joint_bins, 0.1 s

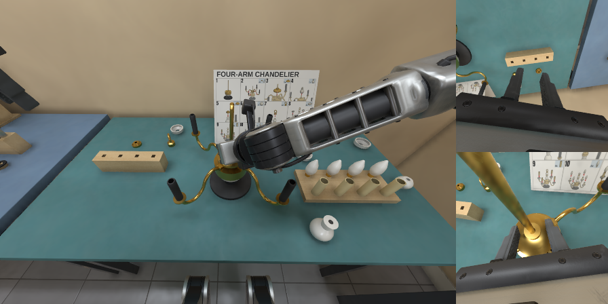R joints 104 25 -113 128 -139 69 -81, 433 -11 164, 67 25 -70, 35 -94 -1, 45. L joints 140 73 -105 113 -75 109 20, 363 352 354, 20 9 -98, 32 94 15, 30. Torso joints 360. Base. Head 0 46. Camera 121 0 474, 70 0 -72, 0 -100 0

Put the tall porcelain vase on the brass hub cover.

132 131 131 135 132 131 129 105 128 128 128 128 128 128 128 70 128 128 128 128 128 128
